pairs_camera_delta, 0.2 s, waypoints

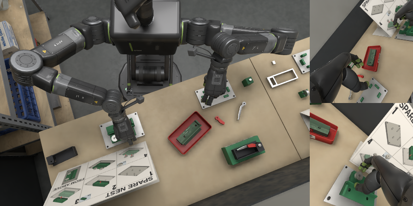R -111 130 945, -1 23 97, 32 92 -21, 42, tips 15 18 124, 24 75 126, 6 76 126, -10 40 66, -21 38 59. L 204 -44 850, 0 23 97, 9 -97 23, 52, tips 15 -13 124, 23 -80 125, 6 -81 125, -10 -41 66, -21 -39 59. Base. Camera 1009, 0 -23 -97

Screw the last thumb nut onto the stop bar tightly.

R: position x=-1 y=+1 z=+1 rotation rx=+0.2 ry=-4.4 rz=-21.0 grip=-1 thumb thumb_x=+0 thumb_y=+0 thumb_z=+0 index index_x=+0 index_y=+0 index_z=+0 middle middle_x=+0 middle_y=+0 middle_z=+0 ring ring_x=+0 ring_y=+0 ring_z=-1 little little_x=+0 little_y=+0 little_z=+0 | L: position x=+0 y=+0 z=+1 rotation rx=+0.1 ry=+0.1 rz=+0.0 grip=-1 thumb thumb_x=+0 thumb_y=+1 thumb_z=+0 index index_x=+0 index_y=+0 index_z=+0 middle middle_x=+0 middle_y=+0 middle_z=+0 ring ring_x=+0 ring_y=+0 ring_z=+0 little little_x=+0 little_y=+0 little_z=+0 | base forward=+0 left=+0 turn_left=+0.0
